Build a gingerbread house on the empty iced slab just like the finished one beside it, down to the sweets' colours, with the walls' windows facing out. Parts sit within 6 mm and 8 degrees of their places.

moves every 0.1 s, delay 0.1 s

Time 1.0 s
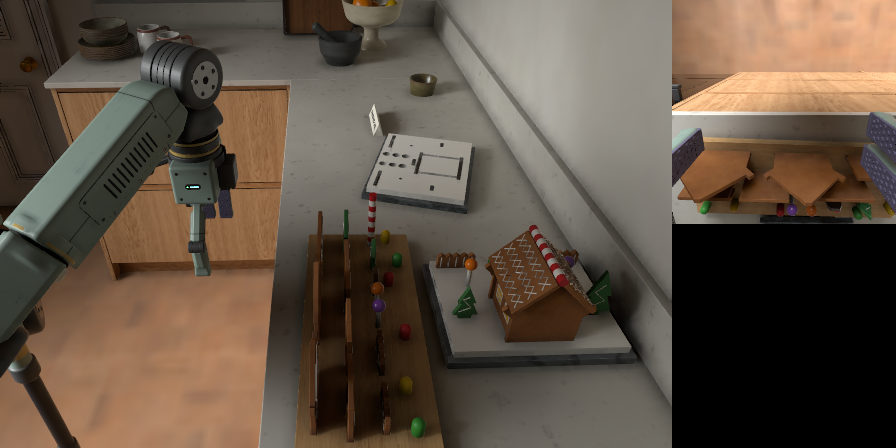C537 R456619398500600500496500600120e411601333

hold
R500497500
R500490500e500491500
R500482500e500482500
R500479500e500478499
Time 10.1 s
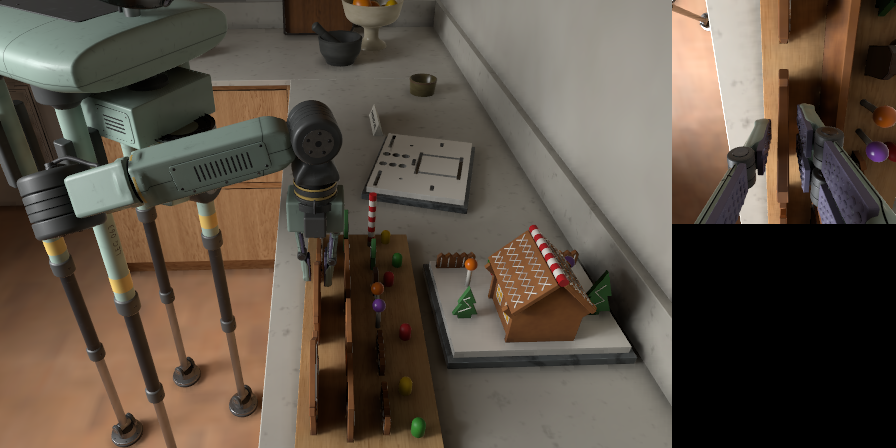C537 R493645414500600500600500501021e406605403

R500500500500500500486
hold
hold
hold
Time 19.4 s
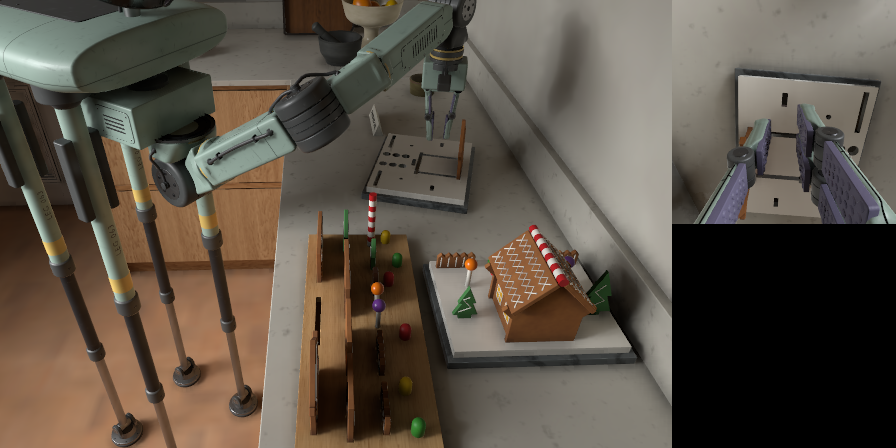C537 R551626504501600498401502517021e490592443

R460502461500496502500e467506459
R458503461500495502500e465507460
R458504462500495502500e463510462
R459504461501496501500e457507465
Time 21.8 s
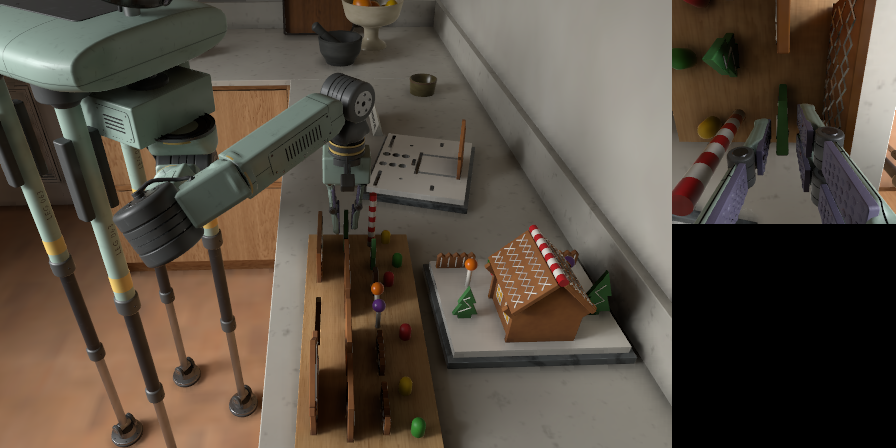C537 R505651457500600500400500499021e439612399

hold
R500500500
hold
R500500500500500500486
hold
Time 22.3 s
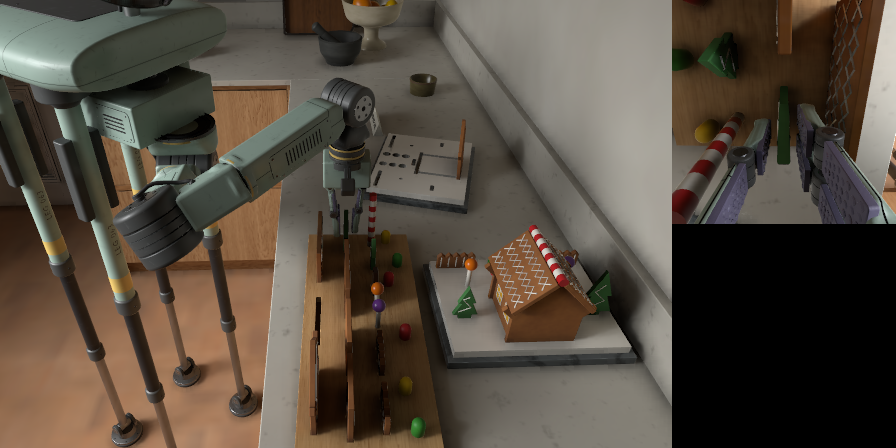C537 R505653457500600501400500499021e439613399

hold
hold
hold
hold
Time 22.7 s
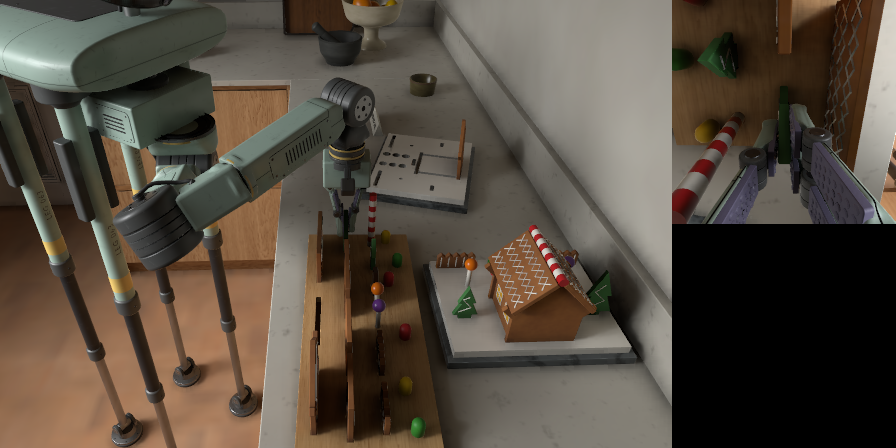C537 R505652457500600501400500499008e439613399

R500498500500500500497
R500488500500499500500
R501479503500497500500e506493504
R506479520500487500500e523492507
R511487539499476500500e540493511
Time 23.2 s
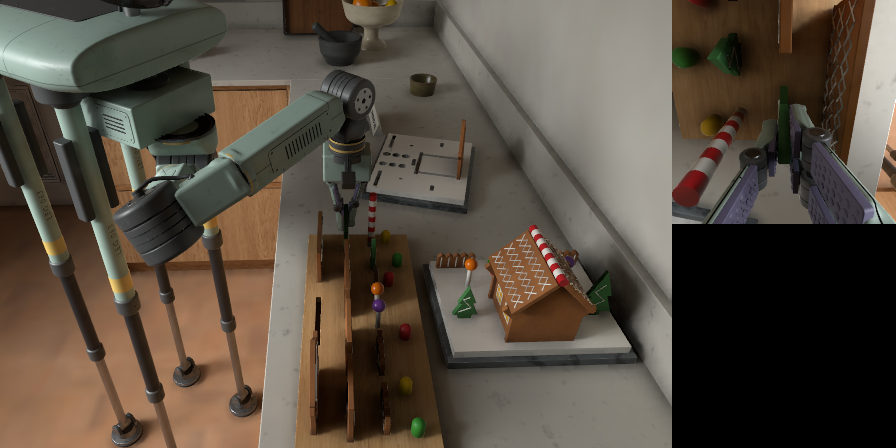C537 R505648458500600501400500497007e440611400

R515492549499468500500e551494516
R515495551500465500500e553497520
R514496550501465500500e552500523
R514498551501465500500e551501526
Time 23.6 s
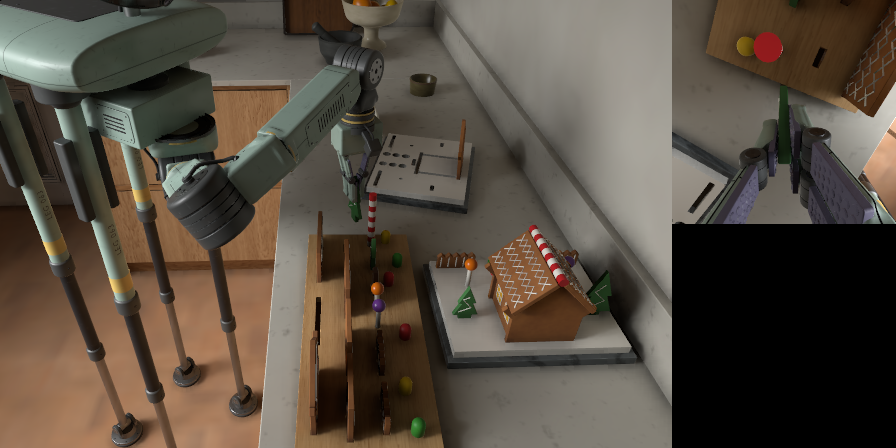C537 R510643476500600500410500456007e459608407

R515499551500464500500e550502530
R515499549500465499500e547503533
R517499550501464499500
R519498548501465500500
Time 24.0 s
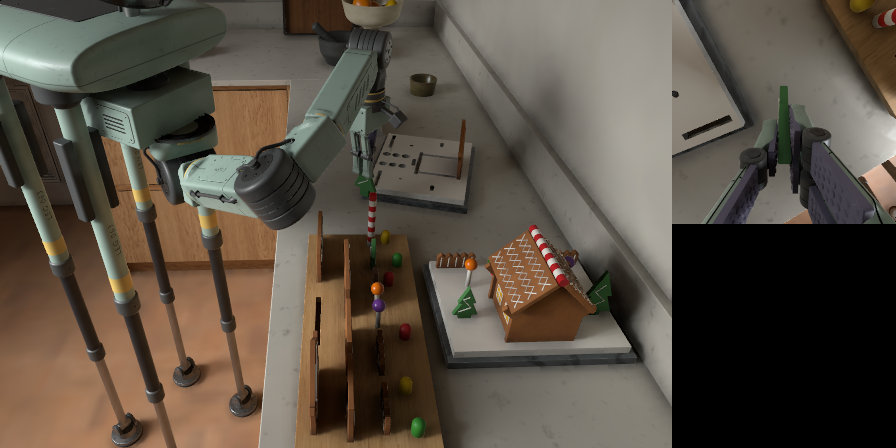C537 R516643498500600499444499417007e480609420

R523498547500465500500e534497540
R527499545500465499500e528492541
R530499544501464499500e527497543
R532499542501464500500
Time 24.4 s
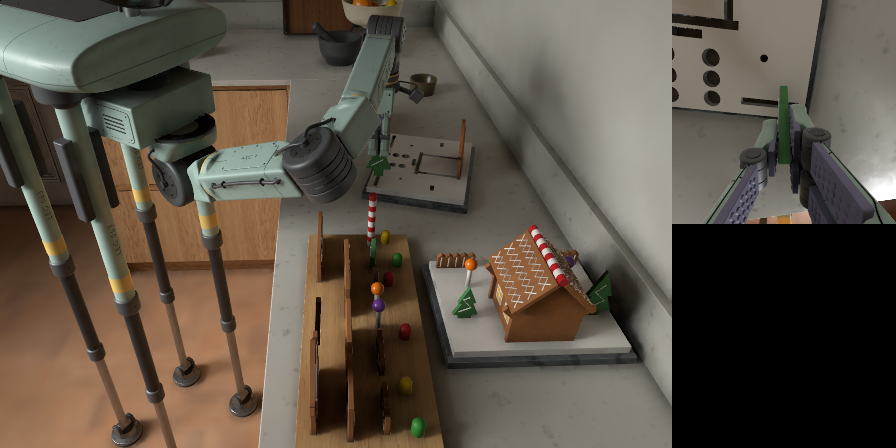C537 R525642518499600499492499400007e495608437

R536499539501464500500
R539498536501465499500
R540498535500465499500
R541498535500464499500e511495547
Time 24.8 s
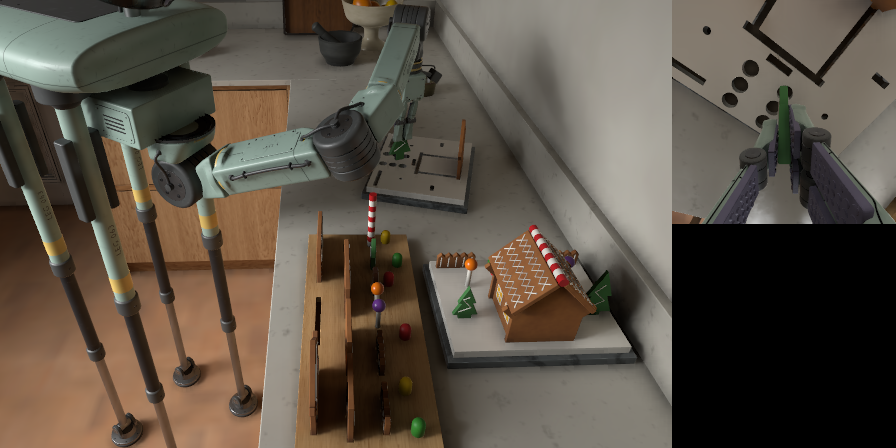C537 R539641535499600500543500410007e506610457

R542500534501465499500e507494547
R542500534501465498500
R540503534501466498500
R535504532501469498500
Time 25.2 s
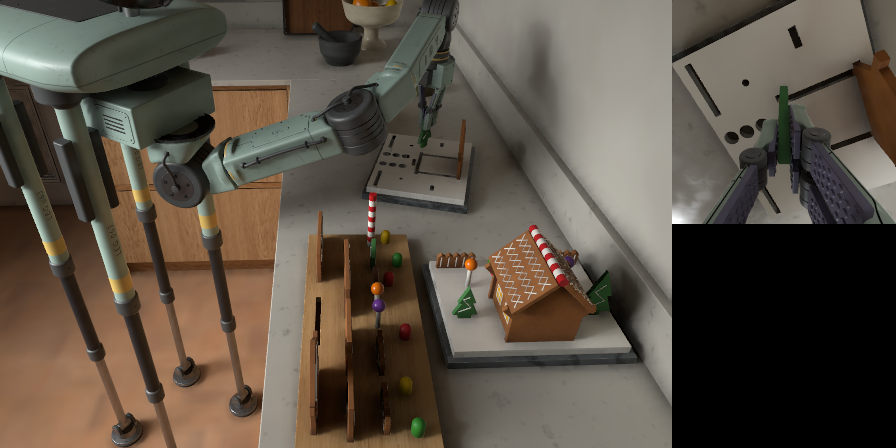C537 R556641550499600499582501443007e510609479

R526508522500477499500
R516510512500487498500
R509508504
hold
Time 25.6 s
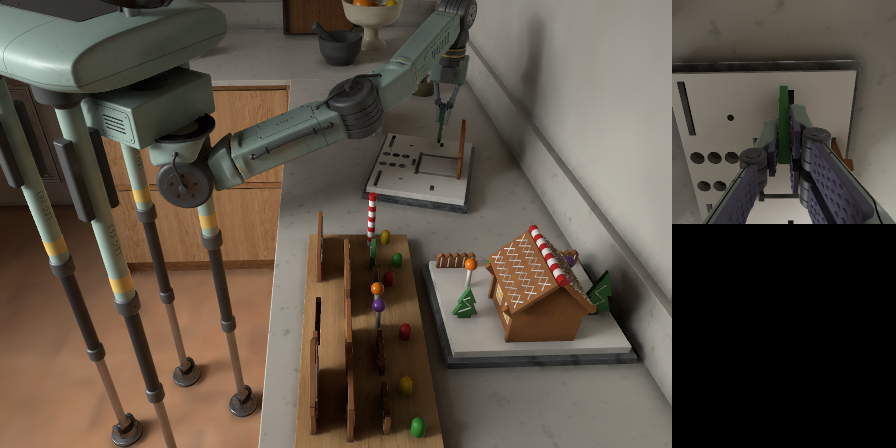C537 R566644560499600499597501474007e510611497

R501500499
R501500500500500500500
hold
hold
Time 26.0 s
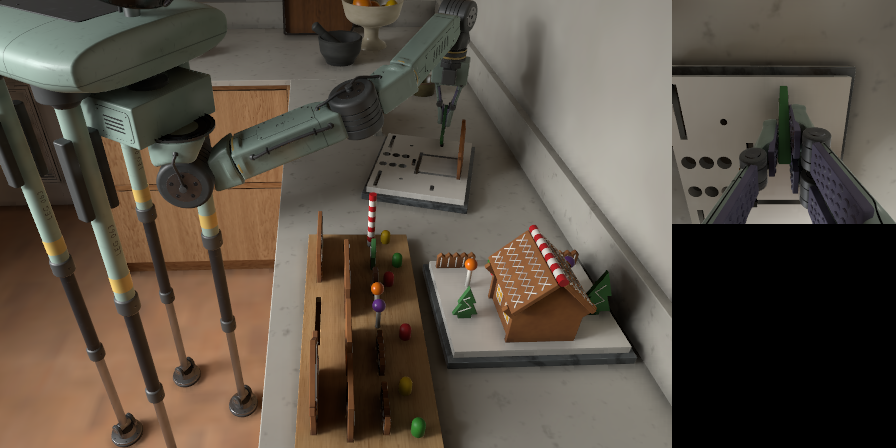C537 R567645560500600499597500475007e510612497

hold
R500502499499500500500
R500504500
R500505501499501500500
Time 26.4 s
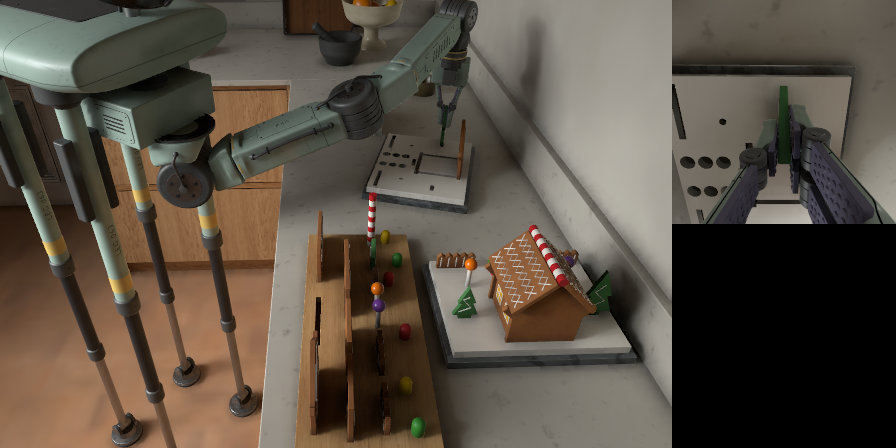C537 R568645560500600499597500475007e510612497

R501504500
R500504499
R500504499
R500504500
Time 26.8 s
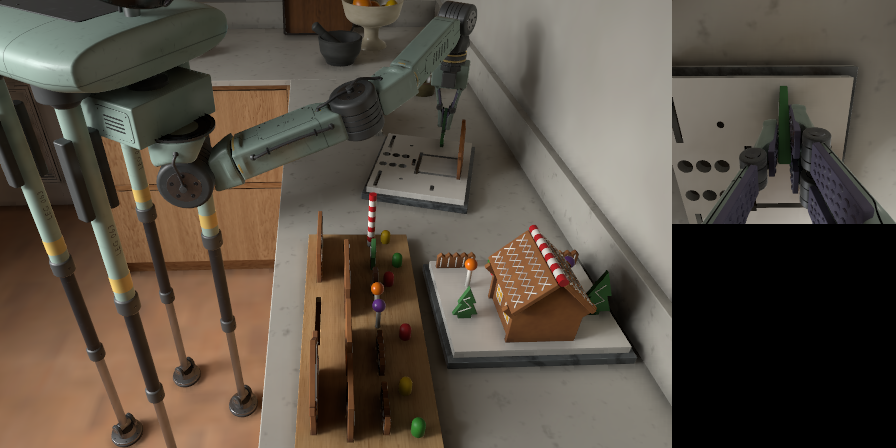C537 R568647560500600498597499474007e510613497

R500505500
R500505500
R499505500
hold
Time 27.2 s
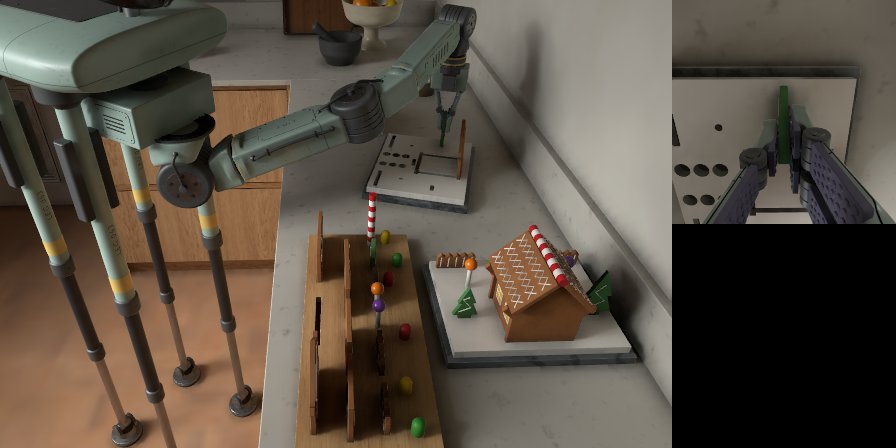C537 R568649560500600498597499474007e511613496

hold
hold
R500501500499500500514
hold
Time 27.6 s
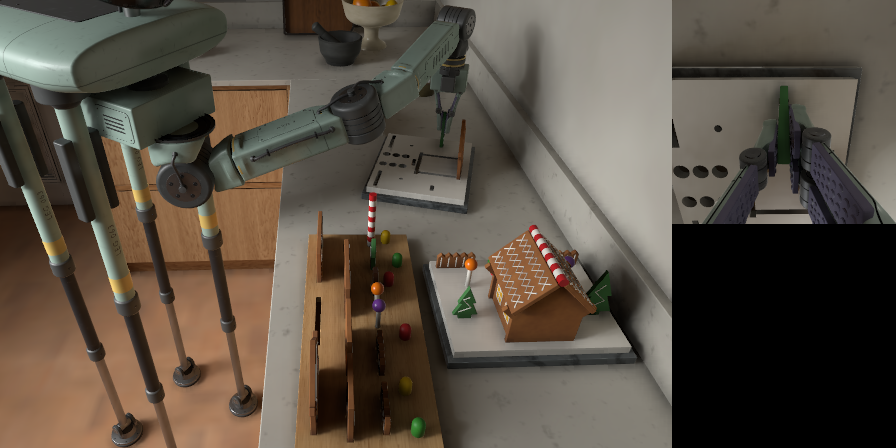C537 R567649560500600498597499474007e511614496

hold
hold
hold
hold
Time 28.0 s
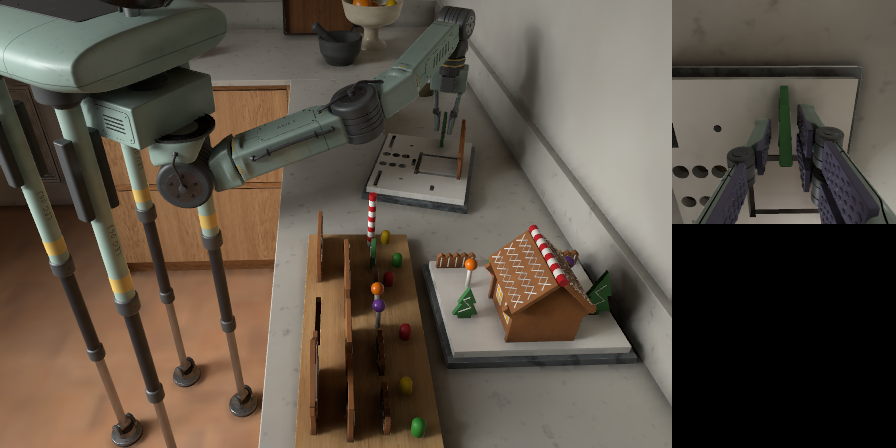C537 R567650560500600497597499474021e511614496

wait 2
R500489500
R500476498
R497464493500504500500
R492462484500509500500
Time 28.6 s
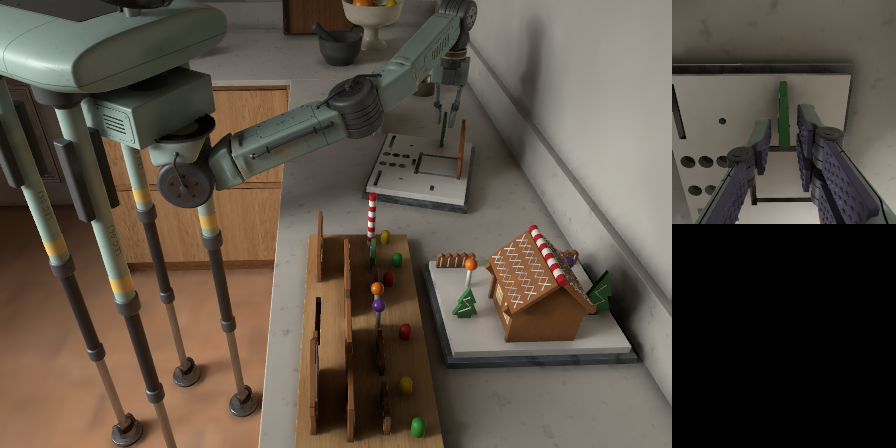C537 R567643560500600497596499474021e510611498

R486472469500520500500
R481484455500530500500
R478492448501534500500
R476493448501535500500
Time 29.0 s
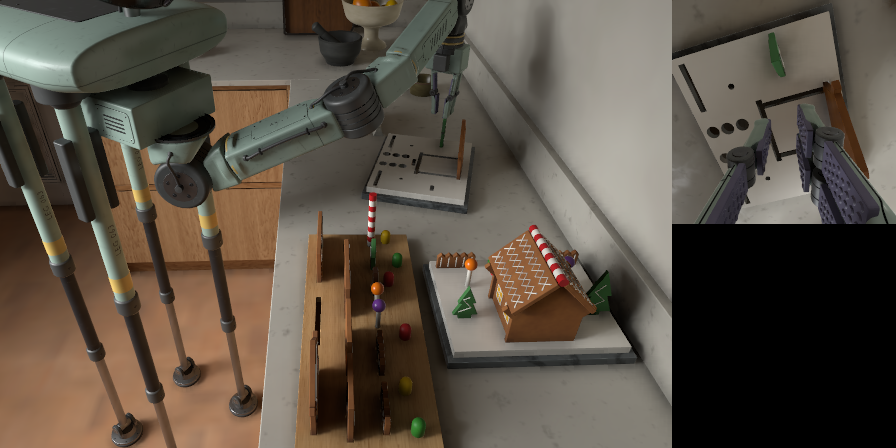C537 R561633546501600498583498444021e508605485

R476493448500537501500
R477493450500536501500
R478494449500536501500
R479495449500535501500e478495452
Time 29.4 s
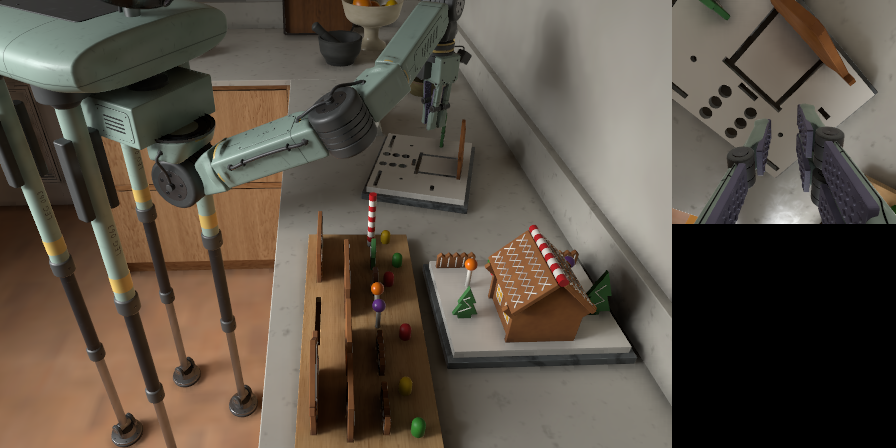C537 R552630524501600498545498411021e503602460

R478496448500536501500
R477496448500536501500
R476494446500536501500
R476494447501536501500
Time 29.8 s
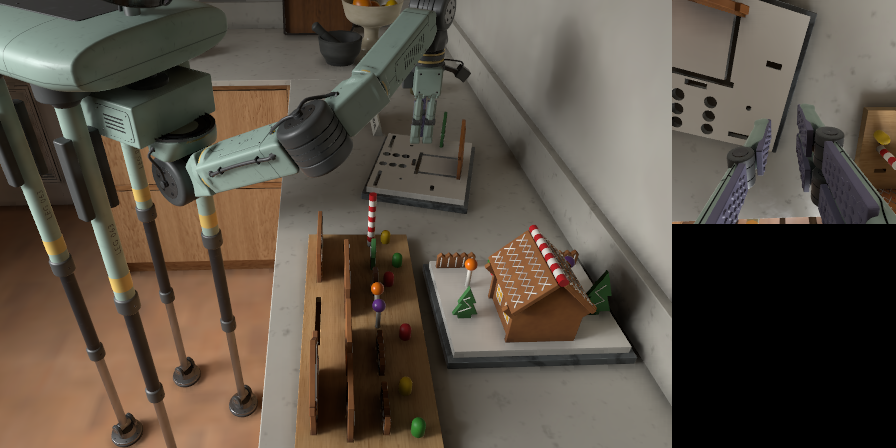C537 R543628502500600499495499400021e492599439

R476495447500536500500
R475496448500536500500
R476496449500535501500e456496470
R477498447500536501500
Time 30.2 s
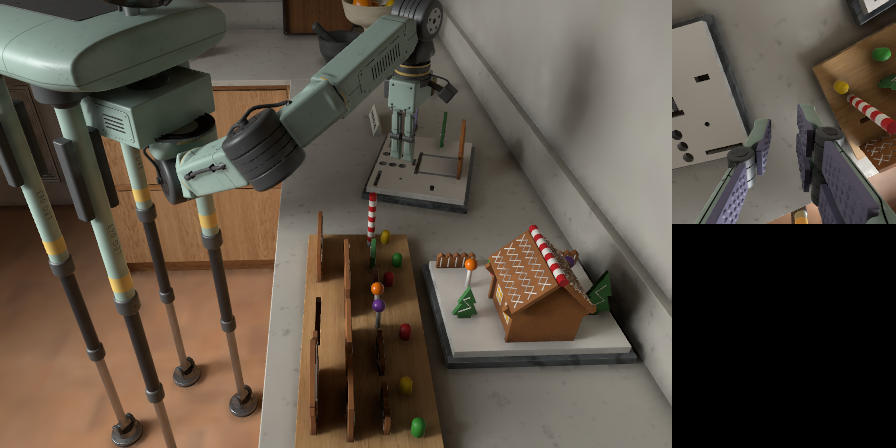C537 R533625480500600500446500416021e474595423

R478501447500536501500
R478505448500535500500
R478512450500536500500
R479519453500536500500
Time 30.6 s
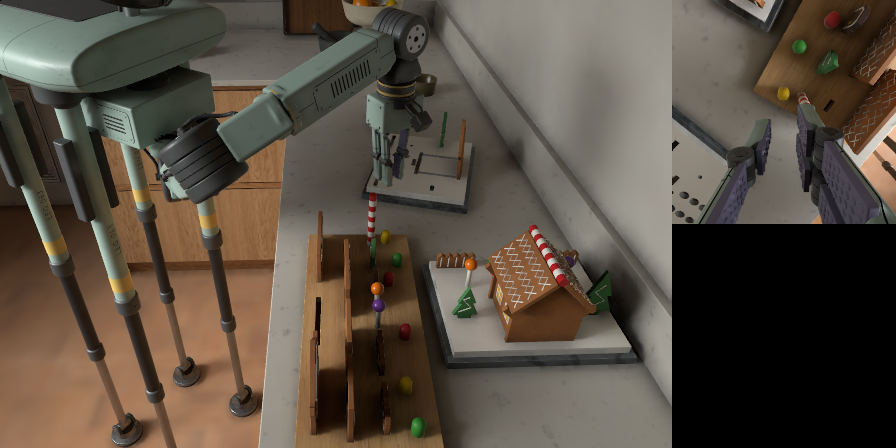C537 R524627458500600500411500454021e455594412

R484528464500531500500e466511485
R488535474500526500500e481525482
R494534486500517501500e493526485
R498527494500508501500
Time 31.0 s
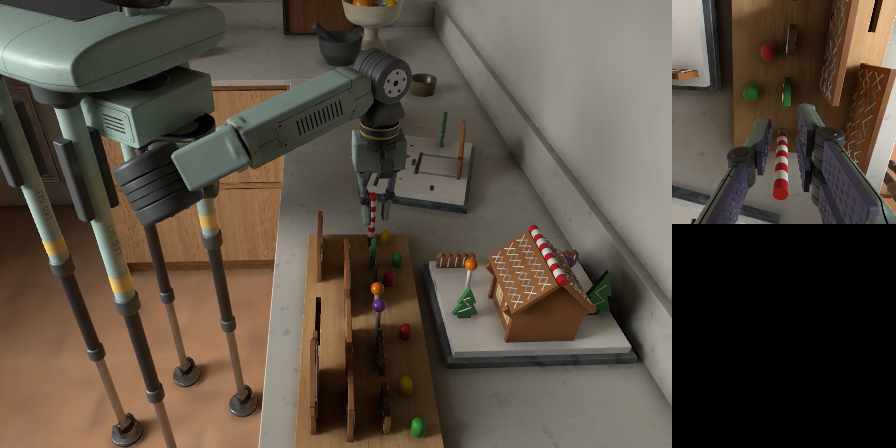C537 R517639444501600500400501495021e440599405

R500514499
hold
R500500500
hold
R501502500
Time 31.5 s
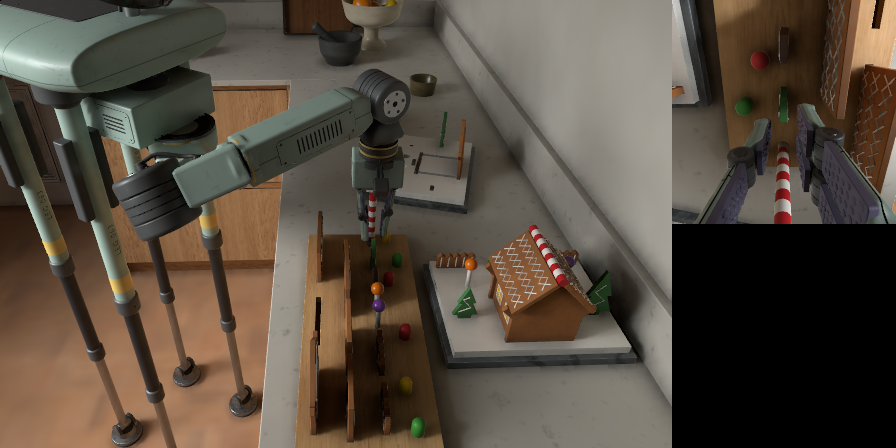C537 R517644444500600500400500499021e439603403

R500514500500501500500
R500527500
R500530500
R500524499
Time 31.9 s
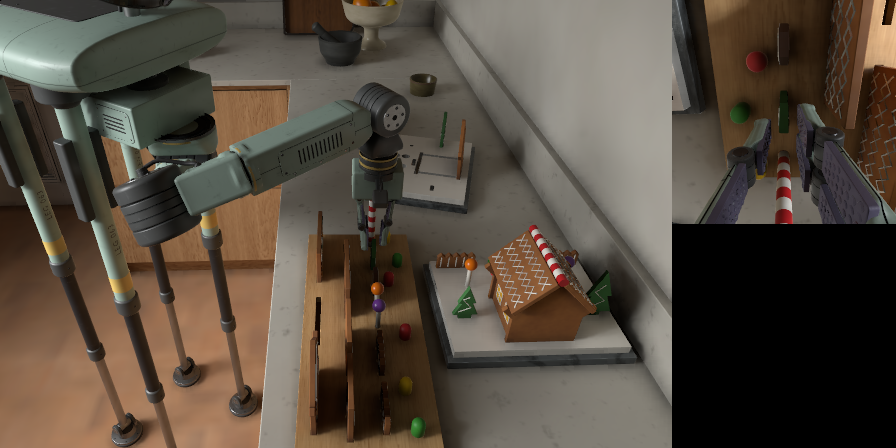C537 R517651444500600500400500499021e439605402

R500516499
R500510499
R500505500
hold
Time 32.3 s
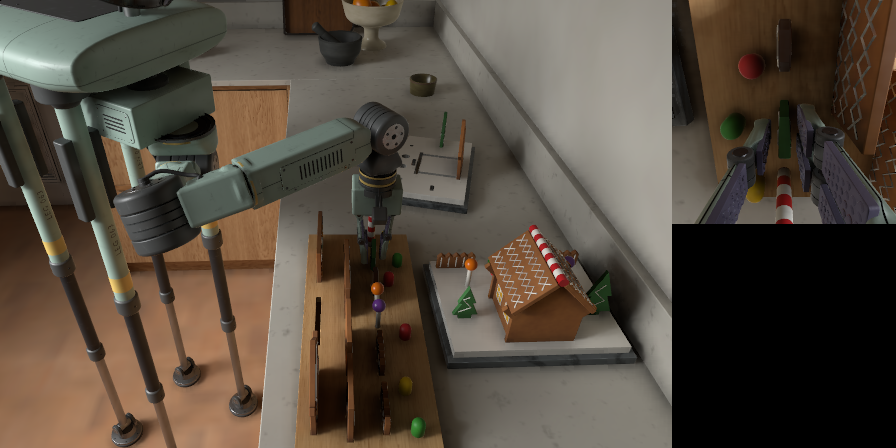C537 R518658443500600500400500499021e439609401

hold
R500500500499500500487
hold
R500500500500500500500
hold
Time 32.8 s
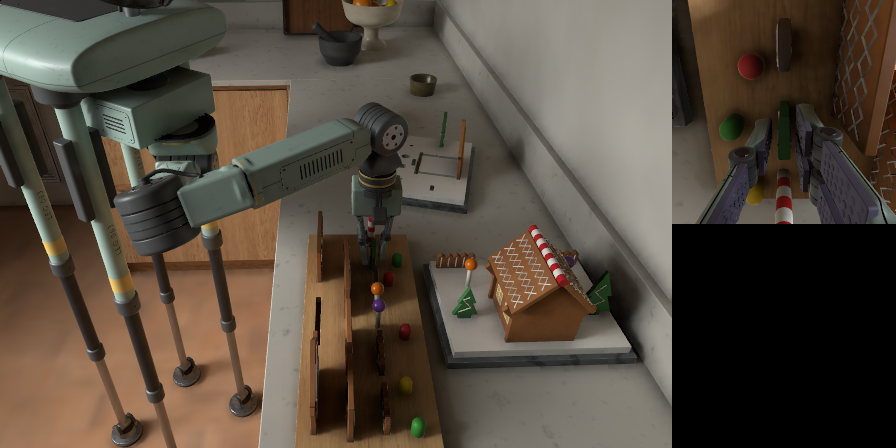C537 R517658443500600499400500499017e439608401

hold
R500500500500500500497
hold
hold
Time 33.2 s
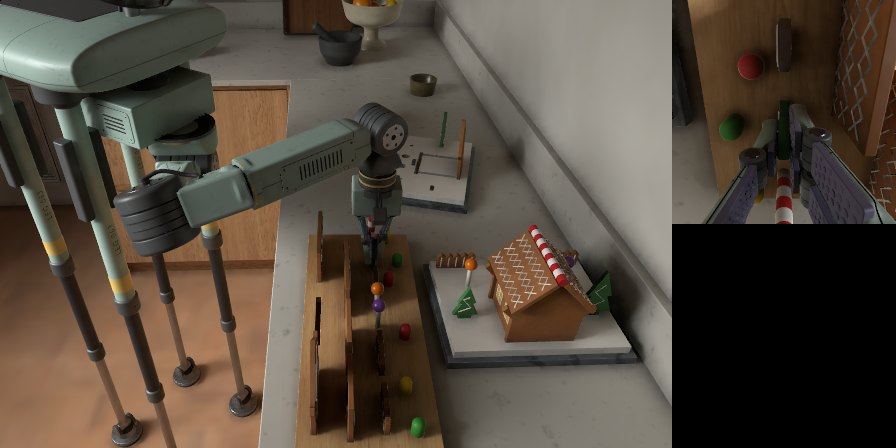C537 R517658443500600500400500499008e439609401

R500498500
R500488500
R501477501500498500500
R508471506500488500500
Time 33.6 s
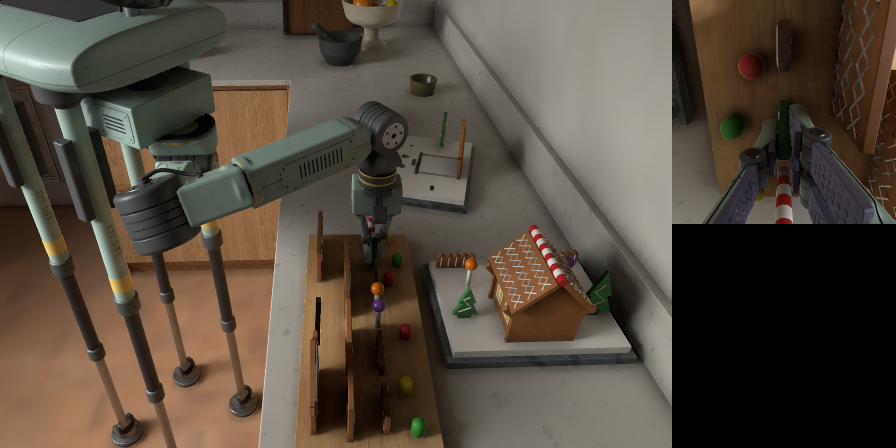C537 R518656443500600500400500499007e439608401

R518472512500477500500e526497506
R525480517500470500500e535502507
R526489518500467500500e537505508
R526495519500465500500e537507509
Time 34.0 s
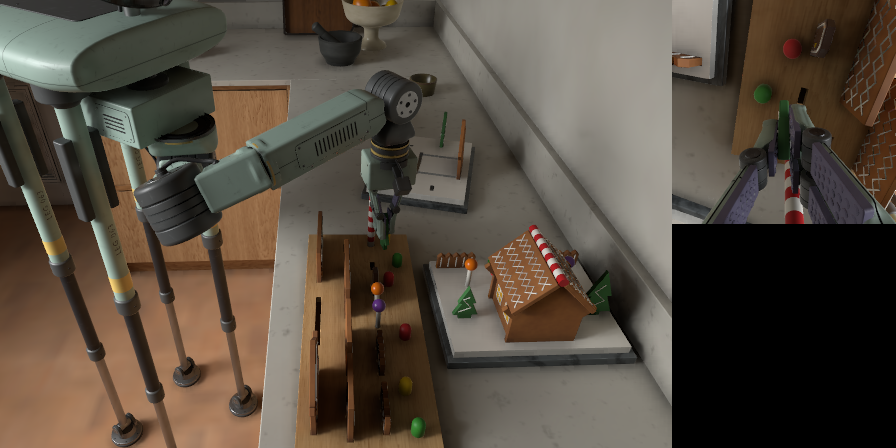C537 R524645448500600500404500472007e448606404

R528498521500464500500e538508511
R529500521500465500500e537509513
R529500520499465499500
R528501521500465499500
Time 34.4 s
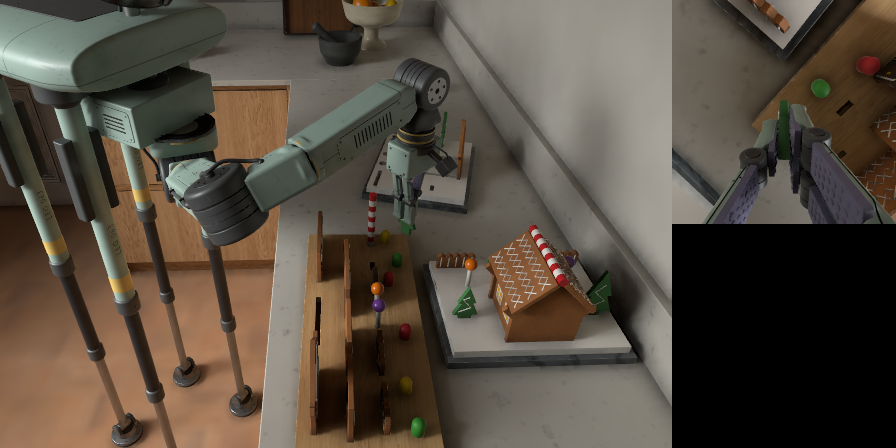C537 R535644456499600500430500428007e463609408

R526501523500464499500e528499517
R523502525500465500500e523493518
R520501527500464499500
R517501529500465499500
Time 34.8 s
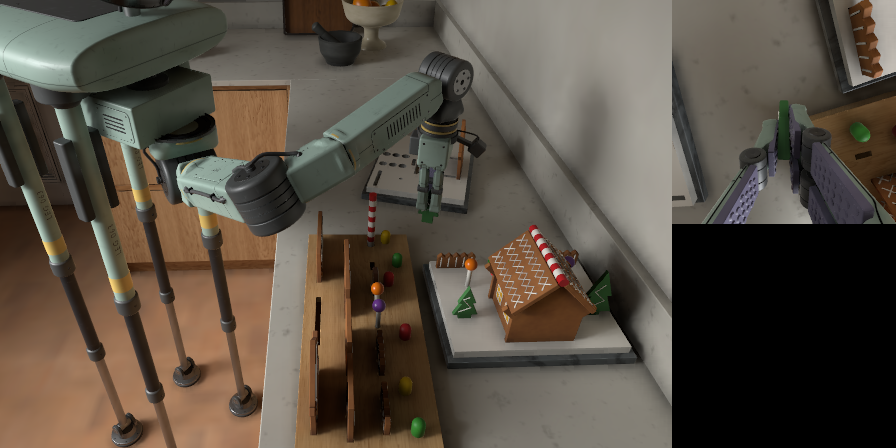C537 R546644466499600500475500403007e476609416

R514501530500465499500
R510501533500465500500
R507501534500465500500
R504501534500465499500
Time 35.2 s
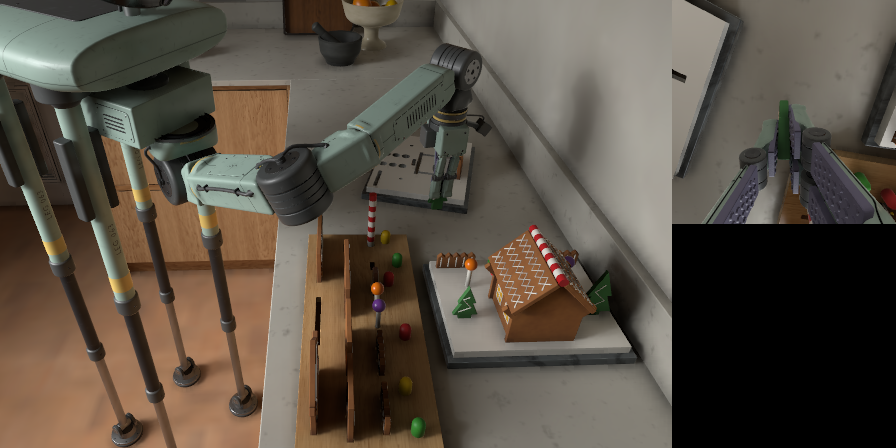C537 R552645479500600500526500403007e486611424

R502501533500465499500e512493517
R501501534500465500500e511492518
R501502534500465500500
R503505535500464500500
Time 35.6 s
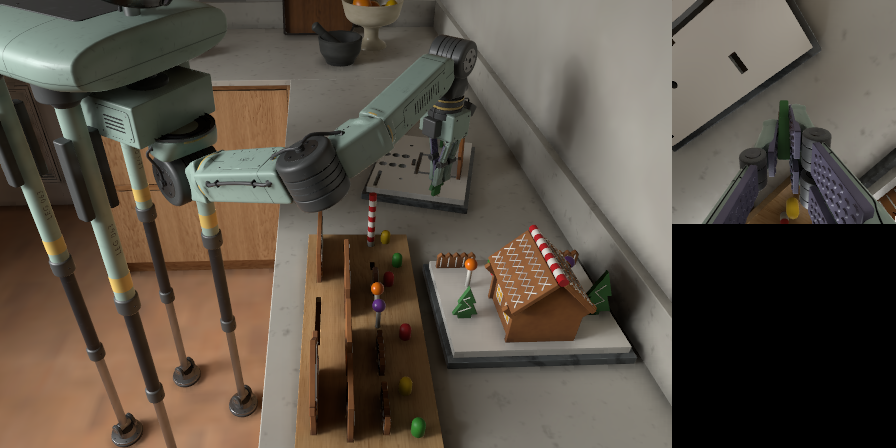C537 R553645493500600499570499428007e492609432

R503506533500466500500
R502509525501474500500
R501511515501483500500
R501509507500492500500
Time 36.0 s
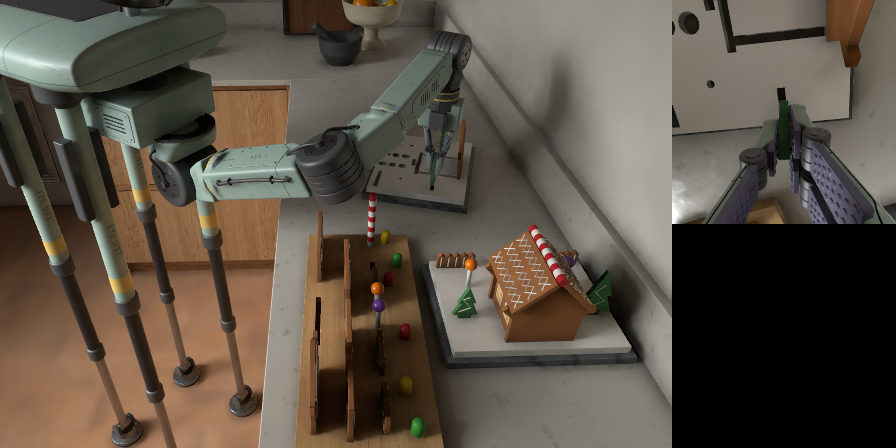C537 R554648506500600499595500468007e499612440

hold
hold
hold
R500500500
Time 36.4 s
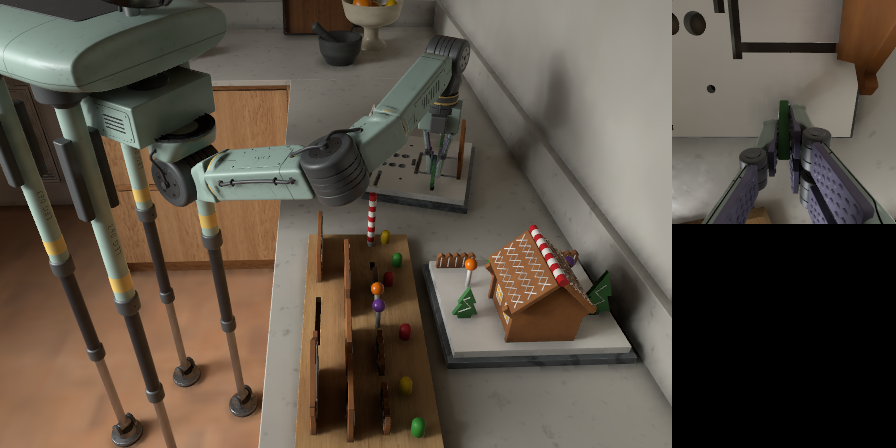C537 R554650508500600499597500475007e500614441

R500502501500500500500
R500505501499500500500
R500506501
R501505501
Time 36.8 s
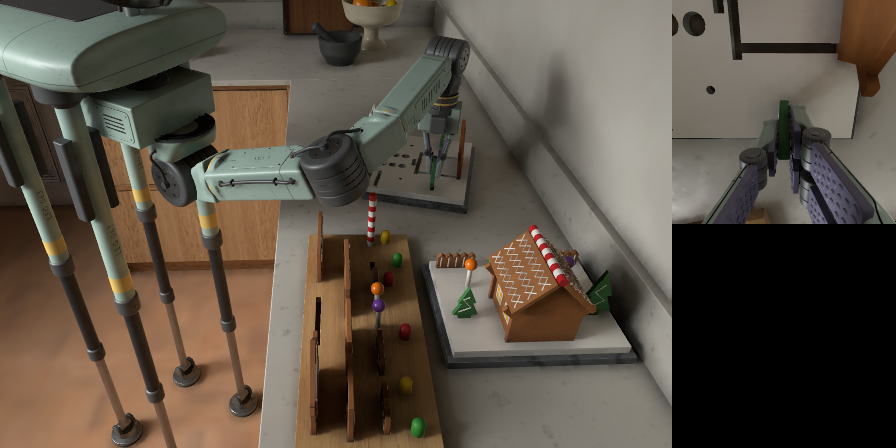C537 R554651508500600499597500475007e500614441

R500504500
R500504500
R500504500
R500505500
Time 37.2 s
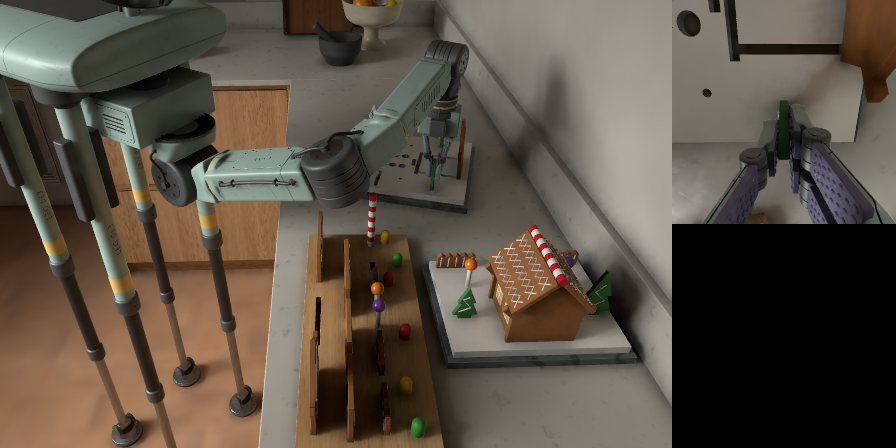C537 R554653508500600498597499474007e500615441

R500505499
R500505499
hold
hold
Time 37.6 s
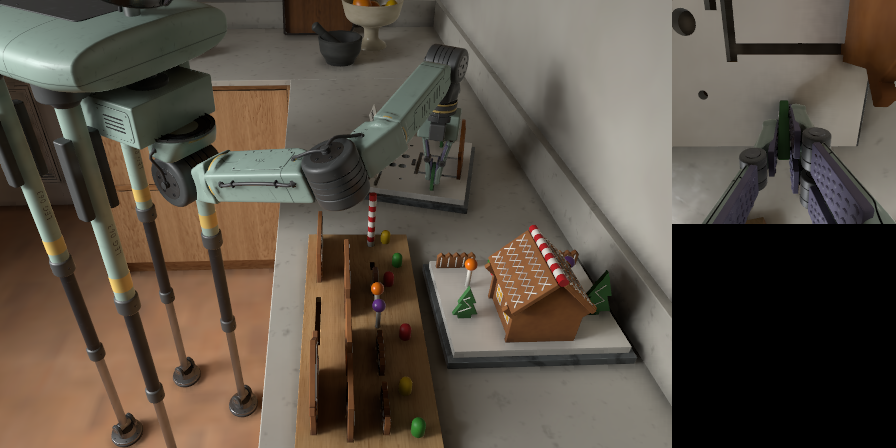C537 R554655508500600498597499475007e500616440

R500501500500500501513
hold
hold
hold
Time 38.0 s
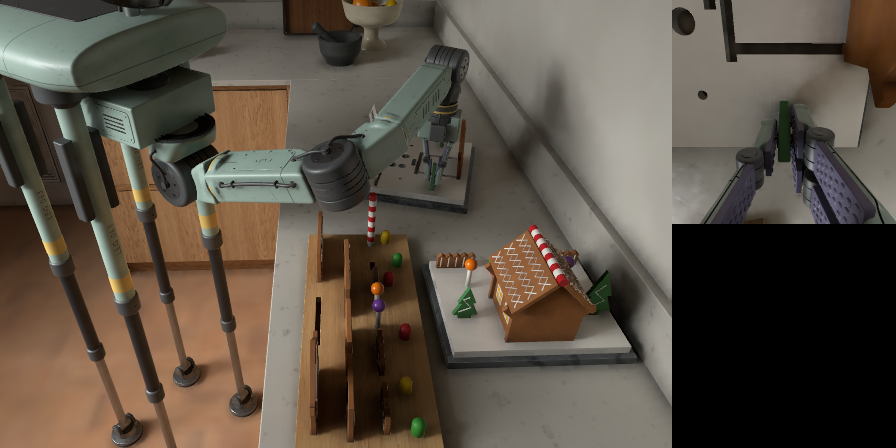C537 R554655508499600499597500474015e500616440

R500500500
hold
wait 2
R500489499500500500512
R499477498
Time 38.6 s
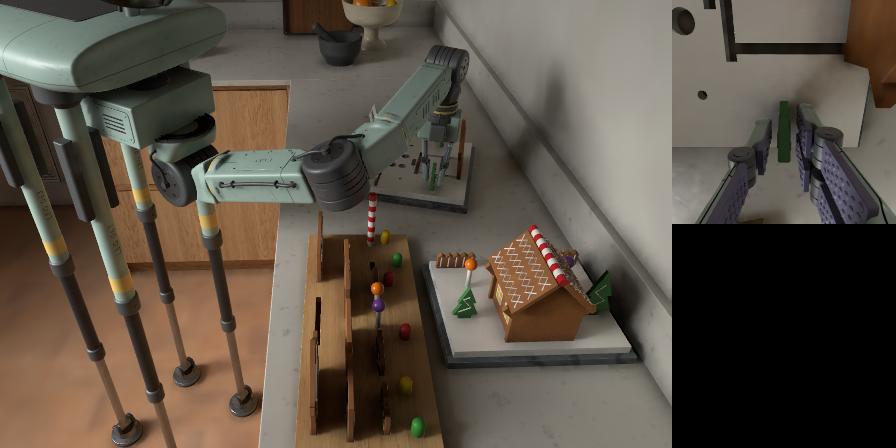C537 R554655508499600498597500474020e500616440

R496468491
R492468482500501500500
R488477467500502500500
R484488456500503500500e472490468
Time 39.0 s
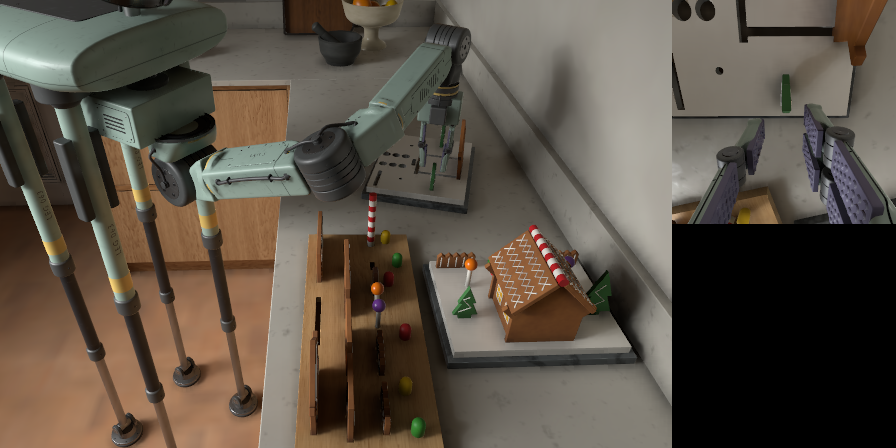C537 R552642503500600499596500474032e498610439

R482496450500504500500e464489463
R481499451500504500500e464494465
R482500450500504500500
R483500448500504501500
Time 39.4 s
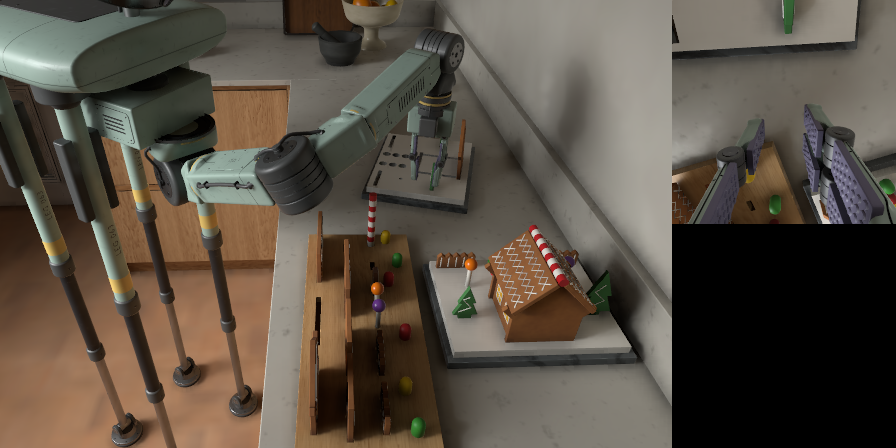C537 R545641482501600499595499469032e484607425

R483500448500504501500
R483500448500503500500e462499475
R481500446500504500500e456493477
R480501447500504501500e459496480
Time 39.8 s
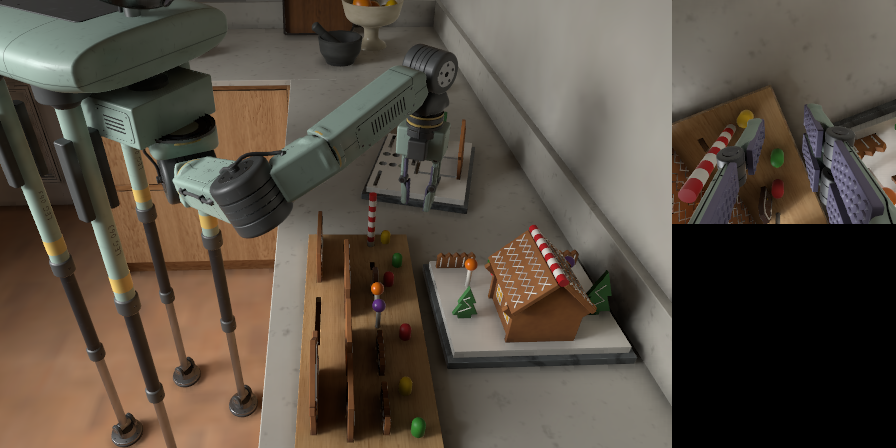C537 R538640460501600499593499464032e470609412

R480502448500504501500
R481502448500504500500
R481501448500504500500e463500488
R482501449500503500500e463493493
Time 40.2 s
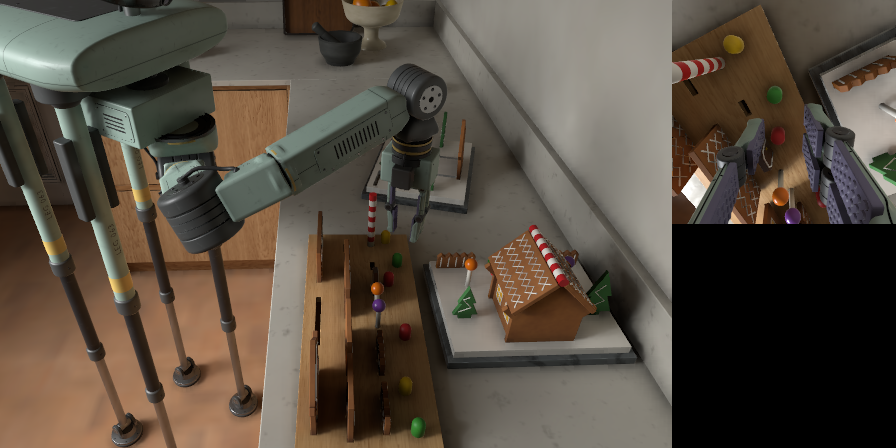C537 R529641438501600500591500458032e453609404

R482502450499503500500
R481504450499504500500
R483505452500504500500
R484506454500504501500
